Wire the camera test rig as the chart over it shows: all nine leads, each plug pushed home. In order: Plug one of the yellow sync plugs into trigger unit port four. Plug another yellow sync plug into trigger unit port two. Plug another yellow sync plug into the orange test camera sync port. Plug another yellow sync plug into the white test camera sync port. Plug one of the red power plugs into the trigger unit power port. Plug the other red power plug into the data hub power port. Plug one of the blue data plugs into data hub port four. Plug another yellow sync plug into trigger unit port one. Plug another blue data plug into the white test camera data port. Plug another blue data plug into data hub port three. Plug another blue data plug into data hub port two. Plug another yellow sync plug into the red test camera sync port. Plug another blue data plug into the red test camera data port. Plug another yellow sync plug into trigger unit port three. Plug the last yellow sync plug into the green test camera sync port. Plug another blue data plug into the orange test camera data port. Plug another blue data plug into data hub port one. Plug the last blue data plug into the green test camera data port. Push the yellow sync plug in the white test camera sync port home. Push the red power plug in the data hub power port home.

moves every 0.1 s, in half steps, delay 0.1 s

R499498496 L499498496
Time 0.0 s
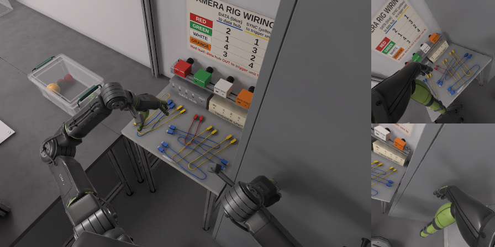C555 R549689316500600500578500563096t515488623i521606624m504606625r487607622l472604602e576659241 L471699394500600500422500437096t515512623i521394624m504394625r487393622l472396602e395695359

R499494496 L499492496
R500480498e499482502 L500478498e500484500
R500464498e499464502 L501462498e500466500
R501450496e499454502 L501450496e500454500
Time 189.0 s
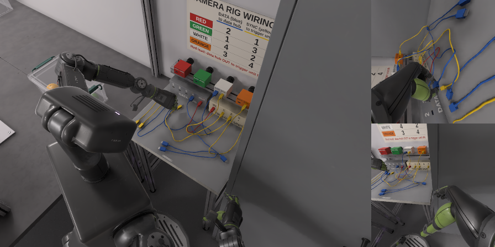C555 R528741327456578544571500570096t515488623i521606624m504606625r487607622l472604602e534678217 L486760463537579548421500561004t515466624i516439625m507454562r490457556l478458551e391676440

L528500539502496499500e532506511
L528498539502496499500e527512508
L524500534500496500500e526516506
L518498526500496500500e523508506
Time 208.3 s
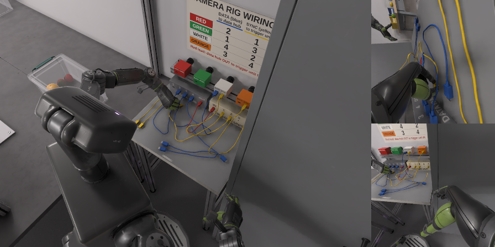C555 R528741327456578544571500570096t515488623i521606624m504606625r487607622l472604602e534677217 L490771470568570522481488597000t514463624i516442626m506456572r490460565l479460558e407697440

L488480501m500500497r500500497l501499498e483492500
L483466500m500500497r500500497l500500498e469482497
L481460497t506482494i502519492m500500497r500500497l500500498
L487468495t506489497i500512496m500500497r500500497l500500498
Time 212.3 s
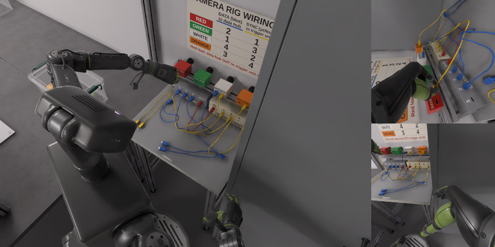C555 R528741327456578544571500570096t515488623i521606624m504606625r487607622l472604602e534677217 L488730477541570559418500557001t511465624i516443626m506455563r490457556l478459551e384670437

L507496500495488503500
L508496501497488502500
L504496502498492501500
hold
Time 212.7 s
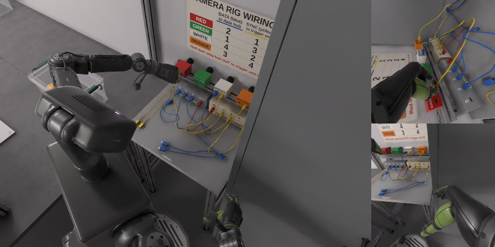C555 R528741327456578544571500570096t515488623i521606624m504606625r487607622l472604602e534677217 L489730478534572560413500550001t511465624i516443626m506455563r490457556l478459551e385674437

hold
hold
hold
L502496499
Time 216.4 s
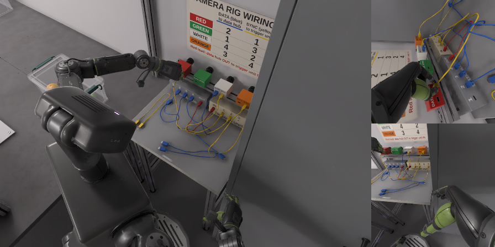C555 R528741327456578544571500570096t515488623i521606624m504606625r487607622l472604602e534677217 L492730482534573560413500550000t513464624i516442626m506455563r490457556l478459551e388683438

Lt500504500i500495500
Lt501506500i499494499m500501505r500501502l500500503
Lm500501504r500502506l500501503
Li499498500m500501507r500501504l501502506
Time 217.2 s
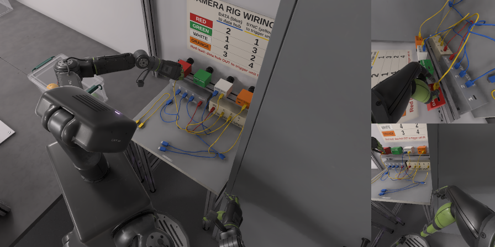C555 R528741327456578544571501570096t515488623i521606624m504606625r487607622l472604602e534677217 L491729482534572560413500550010t515471624i515435626m507457571r490459562l478460557e388682438

L461482476498508501500r500500502
L455490478498510501500m500499502r500500502l500500501
L448512485498510501500r500500502
L443532491497512500500t500502501i500498500
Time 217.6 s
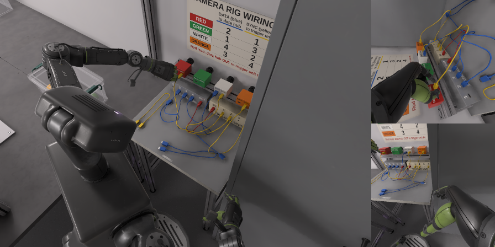C555 R528741327456578544571500570096t515488623i521606624m504606625r487607622l472604602e534677217 L483727477537573558416499555010t515471624i515436626m507457574r490459564l478460559e384662437

L451556493497514500500r500501501l501500501
L461580493498516501500r500501501
L474574494498512501500
L488546496500506500500
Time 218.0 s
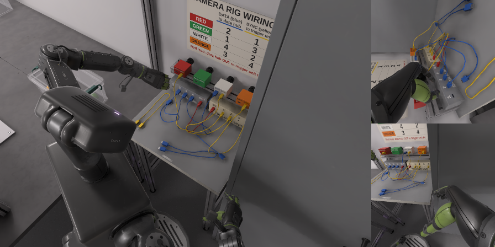C555 R528741327456578544571500570096t515488623i521606624m504606625r487607622l472604602e534677217 L474741476542574552422500563013t515473625i515434626m507456574r490460566l479461560e381663435

L493528497
L495524496
L495518496500502500500
L498510497500502500500
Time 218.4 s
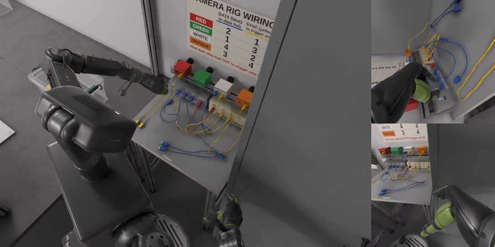C555 R528741327456578544571500570096t515488623i521606624m504606625r487607622l472604602e534677217 L472748476543574551423500564013t515473625i515434626m507456574r490460566l479460560e382667436

L499504498
L499502498
hold
hold
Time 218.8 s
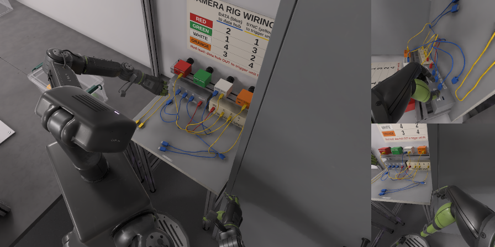C555 R528741327456578544571500570096t515488623i521606624m504606625r487607622l472604602e534677217 L472749476543575551424500565013t515473625i515434626m507456574r490460566l479460560e383669436

L502512499498502501500
L502528499497504502500
L503544500496508505500
L504552502495508506500
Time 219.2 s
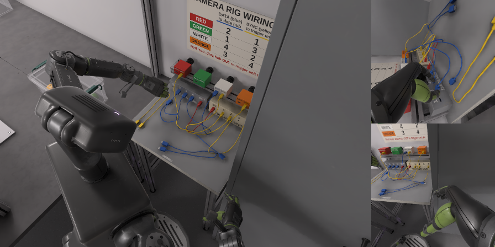C555 R528741327456578544571500570096t515488623i521606624m504606625r487607622l472604602e534677217 L473754476543576549425500567013t515473625i515434626m507456574r490460566l479460560e384671437

L505548504493506505500
L504536502495506503500
L500518500
hold
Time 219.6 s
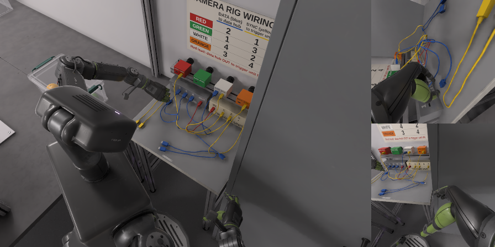C555 R528741327456578544571501570096t515488623i521606624m504606625r487607622l472604602e534677217 L474764477543579543429500570013t515473625i515434626m507456574r490460566l479460560e389679439

hold
hold
L505504497
L510514498500502500500
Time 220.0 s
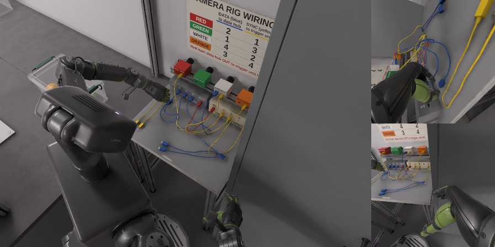C555 R528741327456578544571500570096t515488623i521606624m504606625r487607622l472604602e534677217 L474764477543579543429500570013t515473625i515434626m507456574r490460566l479460560e390679439

L513524498
L512528496e514534500
L508524494e507530495
L502516496e506522498
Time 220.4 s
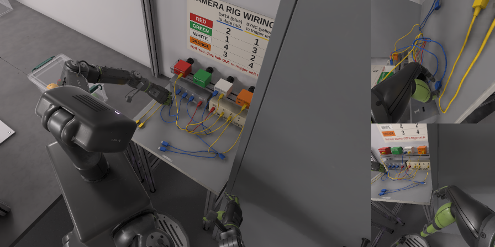C555 R528741327456578544571500570096t515488623i521606624m504606625r487607622l472604602e534677217 L476770476543579543430500571013t515473625i515434626m507456574r490460566l479460560e393684439

L500506497
hold
hold
Lt501493500i500505500
hold
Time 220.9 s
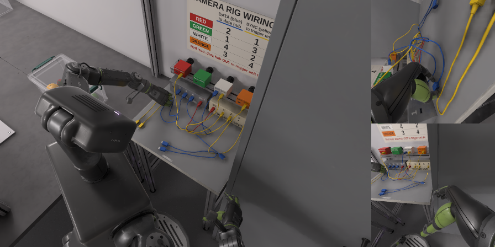C555 R528741327456578544571500570096t515488623i521606624m504606625r487607622l472604602e534677217 L477771476543579543429500571013t514473625i515434625m507456574r490460566l479460560e393687439

L499500498t501493500i501506500
L496494501t501493499i501507499
L494482502t501493499i501508499
L494462502500498500500t501493498i501507498e484482499
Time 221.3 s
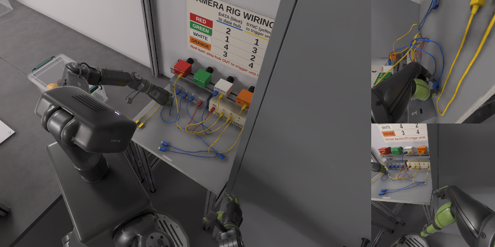C555 R528741327456578544571500570096t515488623i521606624m504606625r487607622l472604602e534677217 L477771476544579543430500571005t514467625i515437626m507456574r490460566l479460560e393687439

L494444499500496500500t502483494i503517494m500500497r500500498l500500498e475470496
L495428496500492500500t503473489i505526489r500500497
L500416500500490500500t503471488i505528488m500500497l501500497
L508408504498488501500i505527488m500500497r500500497
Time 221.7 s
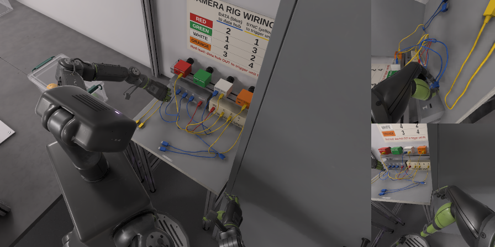C555 R528741327456578544571500570096t515488623i521606624m504606625r487607622l472604602e534677217 L475760476542579544427500569003t515465625i515439626m507456572r490460564l479460558e388680438

L516406509498488501500m500500497r500500497l501500498
L522404511500488500500m500500497l500500498
L524408513500488500500t505473489m500500497r500500497l500500498
L523426516500490500500
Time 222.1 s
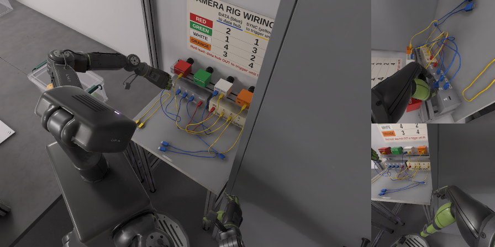C555 R528741327456578544571500570096t515488623i521606624m504606625r487607622l472604602e534677217 L478740478537580547421500562002t513465624i517440626m507456569r490460561l479460555e385670437

L523450518500492500500m500500497r500499497l500499498
L519476516
L512494514t506473489m500500497l500499498
hold
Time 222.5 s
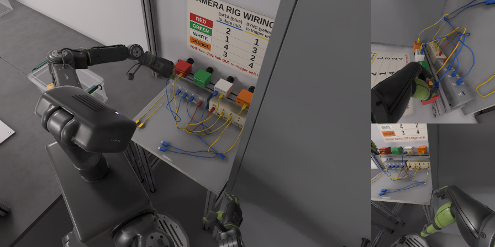C555 R528741327456578544571500570096t515488623i521606624m504606625r487607622l472604602e534677217 L482729482534580550418500557002t513465624i517440626m507456566r490460558l479460553e386671438

Lm500499498r499499499l500499498
hold
hold
Lr500499499
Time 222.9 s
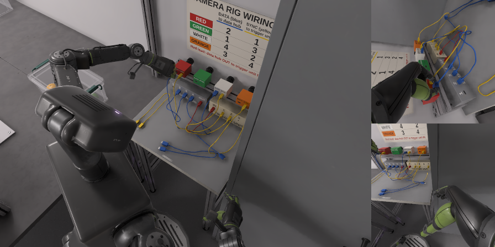C555 R528741327456578544571500570096t515488623i521606624m504606625r487607622l472604602e534677217 L484729484534580550418500557003t513465625i517440626m507455563r490459557l478458551e387672438

hold
L500500500498498497500
L501502502495496493500t507472488r500499500
L501502502494494492500
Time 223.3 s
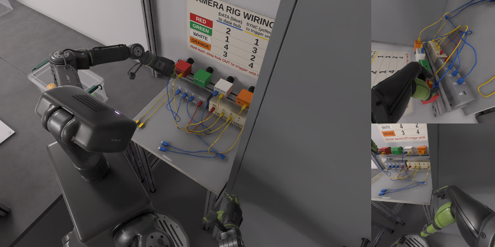C555 R528741327456578544571500570096t515488623i521606624m504606625r487607622l472604602e534677217 L484730484535580549417502556003t513465625i517440626m507455563r490458556l478458551e387672438

L501500502494494492500
L502500503
L503498505
L505498507
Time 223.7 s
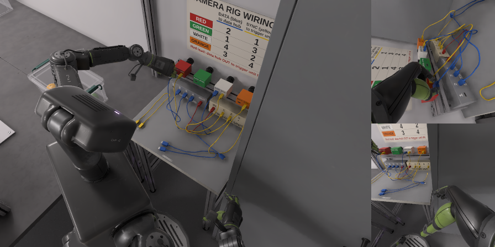C555 R528741327456578544571500570096t515488623i521606624m504606625r487607622l472604602e534677217 L484730485537580547416507553003t515465625i517439626m507455563r490457556l478458551e387672438

L503498505
L503498505
L503496508502502499500
L503496508
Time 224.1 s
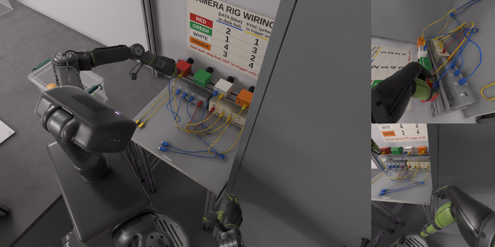C555 R528741327456578544571500570096t515488623i521606624m504606625r487607622l472604602e534677217 L485731486537580547416507554003t517465625i517439626m507455563r490457556l478458551e388674439

Lt503473489
hold
hold
L500498503
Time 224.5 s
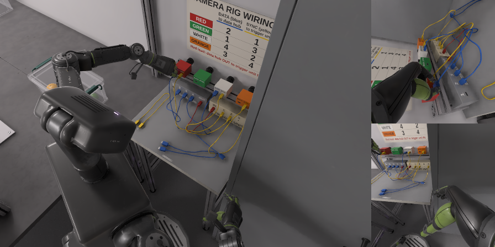C555 R528741327456578544571500570096t515488623i521606624m504606625r487607622l472604602e534677217 L485730486538580547417507555003t517465625i517440626m507455563r490457556l478458551e388675439

L496498498
L494498492500498500500
L493498490
L494498492500498500500t502473489
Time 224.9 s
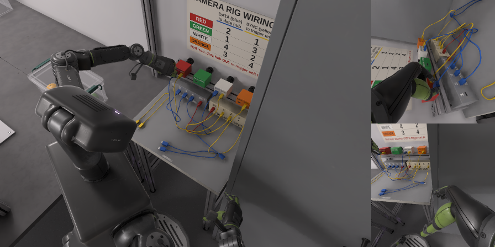C555 R528741327456578544571501570096t515488623i521606624m504606625r487607622l472604602e534677217 L485730485537580547416507554003t517465625i517440626m507455563r490457556l478458551e387673439

hold
hold
hold
L499496496504502502500
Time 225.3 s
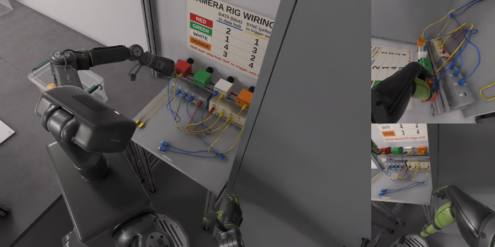C555 R528741327456578544571500570096t515488623i521606624m504606625r487607622l472604602e534677217 L484730485537580548416507553003t516465625i517440626m507455563r490457556l478458551e387672438

L499496496507502507500
L502494496509502509500
L502494496510502508500
hold
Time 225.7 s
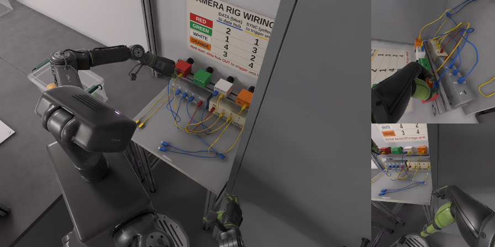C555 R528741327456578544571500570096t515488623i521606624m504606625r487607622l472604602e534677217 L484730484534579551416501555003t516465625i517440626m507455563r490457556l478458551e387672438

L500496500
L502496503
L503496505
L502498506
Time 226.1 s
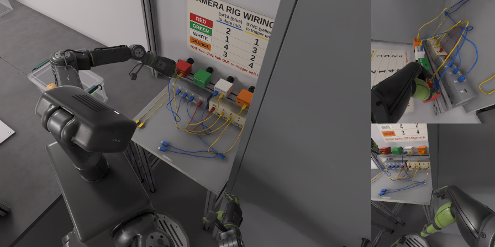C555 R528741327456578544571500570096t515488623i521606624m504606625r487607622l472604602e534677217 L485730485533578553416499555003t516465625i517440626m507455563r490457556l478458551e387673439

L503498508500502500500
hold
hold
hold
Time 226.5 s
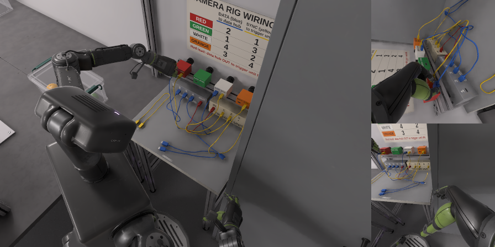C555 R528741327456578544571500570096t515488623i521606624m504606625r487607622l472604602e534677217 L485730486534578552417499556003t516465625i517440626m507455563r490457556l478458551e388674439

L501498509503502498500t503470487i505530486
L501498516505506497500t503467485i505532484
L502498520504508499500i506533484
L503498525503508500500
